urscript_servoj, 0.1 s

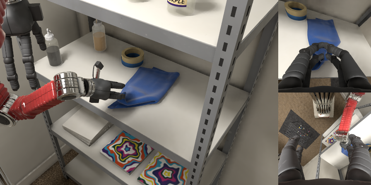R joints 119 15 -79 103 121 -101 3, 339 14 1323, 0 0 -100, 0 100 0, 126, tips 18 -74 147, 18 74 147, -18 74 147, -18 -74 147. L joints 14 2 -21 117 -38 -90 150, 548 237 1027, 69 47 -54, 67 -69 26, 0, tips 18 2 147, 18 -6 148, -18 -7 147, -18 9 147. Torso joints 546. Camera 516 -510 1669, 10 74 -66, 99 -13 0
servoj([2.0789, 0.2633, -1.3781, 1.7918, 2.1156, -1.7541, 0.0557]) # right
rq_move(0) # right
set_thumb([0.018, -0.074, 0.147]) # right
set_index([0.018, 0.074, 0.147]) # right
set_middle([-0.018, 0.074, 0.147]) # right
set_ring([-0.018, -0.074, 0.147]) # right
servoj([0.2503, 0.0276, -0.3740, 2.0406, -0.6692, -1.5795, 2.6234]) # left
rq_move(255) # left
set_thumb([0.018, 0.002, 0.147]) # left
set_index([0.018, -0.006, 0.148]) # left
set_middle([-0.018, -0.007, 0.147]) # left
set_ring([-0.018, 0.009, 0.147]) # left
set_torso([0.546])

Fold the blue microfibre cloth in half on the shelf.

servoj([2.0784, 0.2639, -1.3783, 1.7914, 2.1152, -1.7543, 0.0547]) # right
servoj([0.2707, 0.0208, -0.3761, 2.0238, -0.6752, -1.5833, 2.6160]) # left
set_thumb([0.018, -0.033, 0.120]) # left
set_index([0.018, 0.043, 0.104]) # left
set_middle([-0.018, 0.039, 0.107]) # left
set_ring([-0.018, -0.039, 0.107]) # left
